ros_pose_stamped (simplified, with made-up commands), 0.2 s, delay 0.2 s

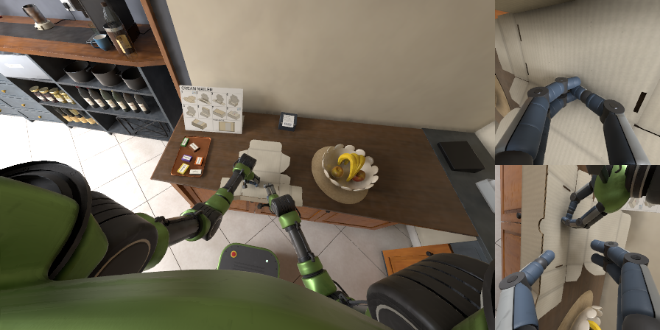R 445 -33 111, 74 32 -59, 54 24 81, 55, tips 0 -44 146, 12 28 146, -12 28 147. L 518 39 15, 0 -51 -86, 1 86 -51, 0, tips 0 -2 142, 12 -4 145, -12 -5 146. Base. Camera 96 13 939, 51 9 -86, 18 -98 0
right_pose: {position: {x: 0.4453, y: -0.0328, z: 0.1109}, orientation: {x: 0.486, y: 0.747, z: 0.379, w: 0.251}}
right_gripper: {position: 0.0545}
right_thumb: {thumb_x: 0.0000, thumb_y: -0.0439, thumb_z: 0.1463}
right_index: {index_x: 0.0115, index_y: 0.0277, index_z: 0.1465}
right_middle: {middle_x: -0.0115, middle_y: 0.0278, middle_z: 0.1465}
left_pose: {position: {x: 0.5184, y: 0.0393, z: 0.0149}, orientation: {x: 0.003, y: 0.965, z: -0.262, w: 0.002}}
left_gripper: {position: 0.0000}
left_thumb: {thumb_x: 0.0000, thumb_y: -0.0019, thumb_z: 0.1424}
left_index: {index_x: 0.0115, index_y: -0.0042, index_z: 0.1453}
left_middle: {middle_x: -0.0115, middle_y: -0.0045, middle_z: 0.1457}
base: {forward: 0.0000, left: 0.0000, turn_left: 0.000}

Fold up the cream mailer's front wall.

right_pose: {position: {x: 0.3897, y: -0.0752, z: 0.1127}, orientation: {x: 0.349, y: 0.833, z: 0.395, w: 0.170}}
right_gripper: {position: 0.0480}
right_thumb: {thumb_x: 0.0000, thumb_y: -0.0354, thumb_z: 0.1460}
right_index: {index_x: 0.0115, index_y: 0.0282, index_z: 0.1461}
right_middle: {middle_x: -0.0115, middle_y: 0.0280, middle_z: 0.1462}
left_pose: {position: {x: 0.5168, y: 0.0385, z: 0.0066}, orientation: {x: 0.001, y: 0.966, z: -0.258, w: -0.001}}
left_thumb: {thumb_x: 0.0000, thumb_y: -0.0008, thumb_z: 0.1430}
left_index: {index_x: 0.0115, index_y: -0.0012, index_z: 0.1443}
left_middle: {middle_x: -0.0115, middle_y: -0.0015, middle_z: 0.1453}
